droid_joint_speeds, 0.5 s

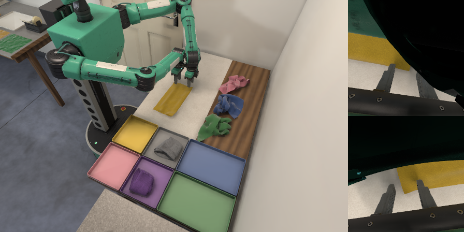R joints 80 -18 -103 70 -96 80 -88, 464 247 38, 0 -3 -100, -4 -100 3, 42. L joints 98 44 -122 104 89 -63 -123, 562 243 51, 0 0 -100, 4 100 0, 42. Torso joints 617. Base. Camera 894 -740 1013, -26 56 -79, 91 42 0

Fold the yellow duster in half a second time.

[-0.06, -0.04, -0.06, -0.08, -0.03, -0.04, -0.01, 0.62, -0.14, 0.01, 0.01, -0.07, -0.04, 0.13, -0.06, 0.62, 0.000, 0.000, 0.000, 0.000]
